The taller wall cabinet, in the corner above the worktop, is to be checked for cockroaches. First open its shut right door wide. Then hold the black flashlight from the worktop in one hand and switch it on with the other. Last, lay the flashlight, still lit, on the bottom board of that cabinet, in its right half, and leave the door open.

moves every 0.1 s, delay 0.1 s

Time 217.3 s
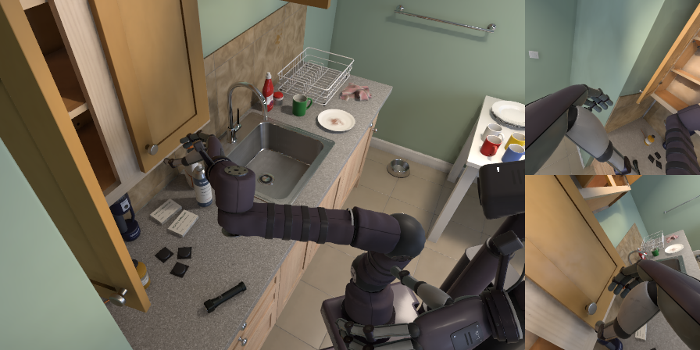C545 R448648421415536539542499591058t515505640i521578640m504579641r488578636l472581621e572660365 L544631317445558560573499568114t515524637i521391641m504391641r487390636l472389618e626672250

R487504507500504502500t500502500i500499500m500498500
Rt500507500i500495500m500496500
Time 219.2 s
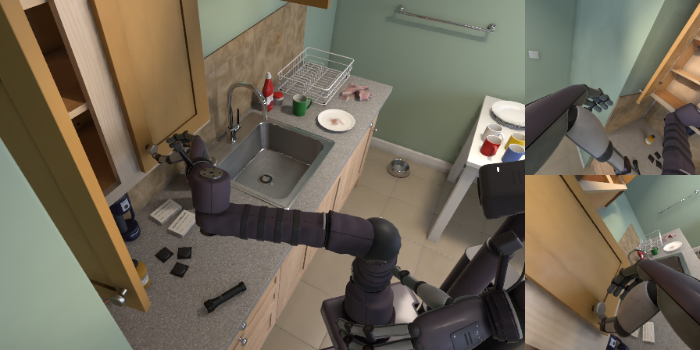C545 R439652427416534542545500589037t515519639i521569640m504572640r488571636l472574621e562662365 L544631317445558560573499568114t515524637i521391641m504391641r487390636l472389618e626672250

R483507511t500498500i500501500m500501500l500498500
R486505509t500509499i500497500m500500499r500497500l500497500
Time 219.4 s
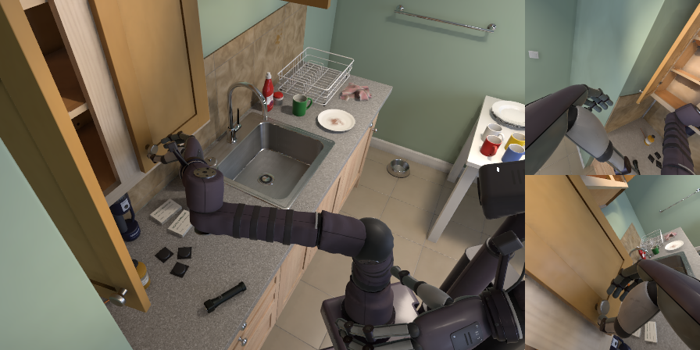C545 R435653429416534542545500589041t515514639i521569640m504571640r488569636l472572621e558663366 L544631317445558560573499568114t515524637i521391641m504391641r487390636l472389618e626672250

R491503506t500503500m500495500r500496500l500495500
Rt500510501i500490501m500489501r500489500l500488500
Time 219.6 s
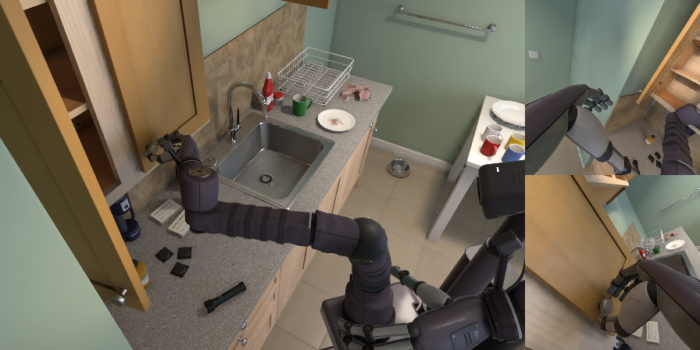C545 R433654430416534542545500589034t515520639i521567640m504570640r488567636l472570621e556663367 L544631317445558560573499568114t515524637i521391641m504391641r487390636l472389618e626672250

Ri500490501m500489501r500490500l500493500
Rt499500500i500497500m500497500r500496500
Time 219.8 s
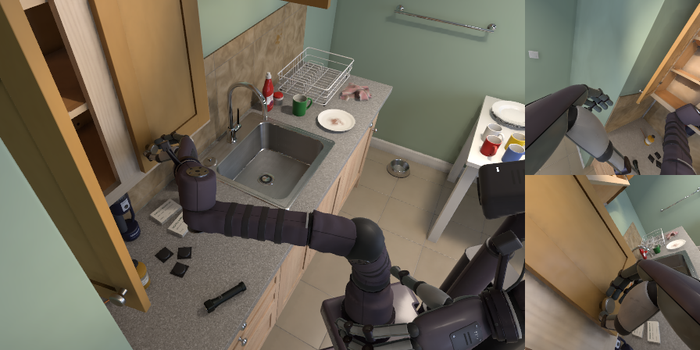C545 R433654430416534542545500590024t515523640i521561641m504562641r488559636l472562621e556663367 L544631317445558560573499568114t515524637i521391641m504391641r487390636l472389618e626672250

Rt501512496i500496497m500500498r500501500
Rt502526491i499489494m500497496
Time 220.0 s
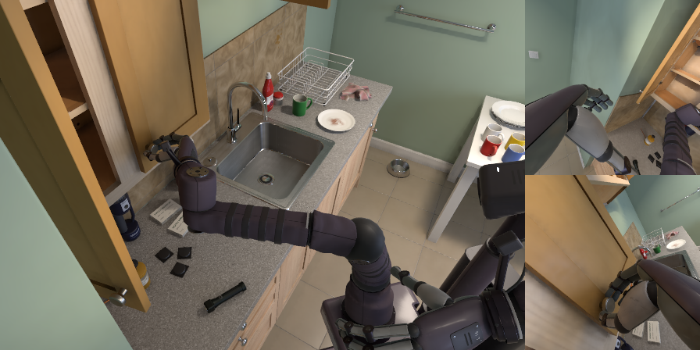C545 R433654430416534542545500590024t515522640i521561640m504562640r488559636l472563621e556663367 L544631317445558560573499568114t515524637i521391641m504391641r487390636l472389618e626672250

Rt503534487i499485493m500493496
Rt503531489i499485494m500492497
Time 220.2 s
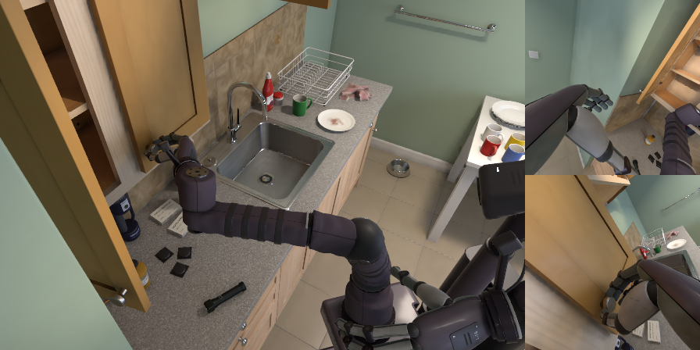C545 R432654429416534542544500590021t515527638i521561640m504563639r488560636l472563621e556663367 L544631317445558560573499568114t515524637i521391641m504391641r487390636l472389618e626672250

R505500503t504532489i499482493m500488497r500497500l500497500
R510500503500499500500e512495504
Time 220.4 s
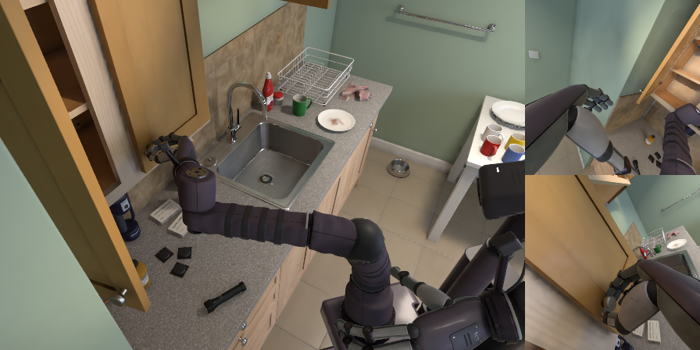C545 R432654429416534541544500590020t515527638i522560640m504563639r488559636l472562621e556663367 L544631317445558560573499568114t515524637i521391641m504391641r487390636l472389618e626672250

R519499500500495500500i498482493m501488496e527490505
R530499498500491500500
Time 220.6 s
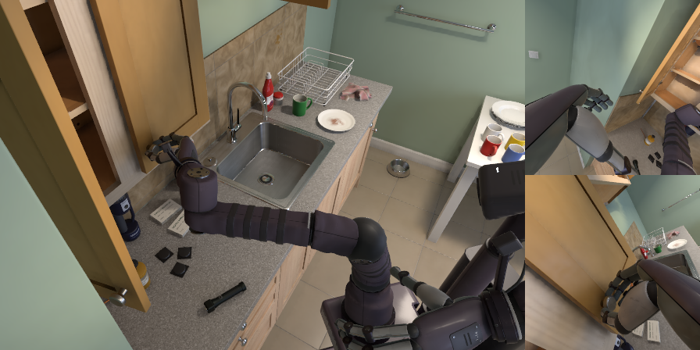C545 R434654428415534539542500591020t515527639i522560640m503562640r488557636l472560621e559662367 L544631317445558560573499568114t515524637i521391641m504391641r487390636l472389618e626672250

R541499496500486500500e559487500
R551499496500483500500t503530489i498483493m501489496e572490500
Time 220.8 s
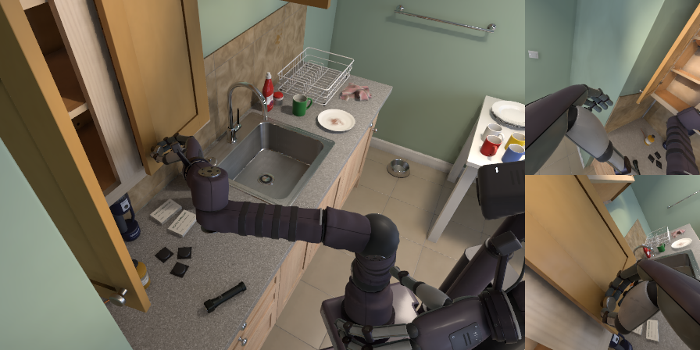C545 R439654426412534533535500594020t515527639i522560640m504562640r488557636l472560621e569660368 L544631317445558560573499568114t515524637i521391641m504391641r487390636l472389618e626672250

R558499498499480500500e579493503
R562500502499478500500t503529490i498484493e583498511
